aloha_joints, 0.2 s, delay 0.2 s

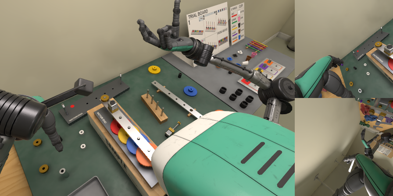R joints 144 75 -98 117 59 24 -106, 542 -146 435, 32 29 90, 17 92 -36, 96, tips 15 -12 123, 24 105 124, 6 106 125, -10 40 66, -21 39 60. L joints 121 53 -46 110 81 -115 49, 497 223 247, 0 0 -100, -100 0 0, 96, tips 15 12 123, 21 -106 124, 4 -106 125, -13 -107 122, -28 -104 102. Torso joints 81. Base. Camera 201 189 621, 48 -46 -75, -62 -78 8
[2.110, 0.930, -0.800, 1.924, 1.417, -2.011, 0.850, 1.00, 0.015, 0.012, 0.123, 0.021, -0.106, 0.124, 0.004, -0.106, 0.125, -0.013, -0.107, 0.122, -0.028, -0.104, 0.102, 2.505, 1.304, -1.718, 2.051, 1.032, 0.413, -1.852, 1.00, 0.015, -0.012, 0.123, 0.024, 0.105, 0.124, 0.006, 0.106, 0.125, -0.010, 0.040, 0.066, -0.021, 0.039, 0.060, 0.081, 0.000, 0.000, 0.000]

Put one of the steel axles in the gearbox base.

[2.113, 0.928, -0.800, 1.921, 1.417, -2.012, 0.849, 1.00, 0.015, 0.012, 0.123, 0.021, -0.106, 0.124, 0.004, -0.106, 0.125, -0.013, -0.107, 0.122, -0.028, -0.104, 0.102, 2.565, 1.244, -1.661, 2.104, 1.283, -0.076, -1.437, 1.00, 0.015, -0.012, 0.123, 0.024, 0.106, 0.124, 0.005, 0.106, 0.125, -0.010, 0.040, 0.066, -0.021, 0.039, 0.060, 0.081, 0.000, 0.000, 0.000]
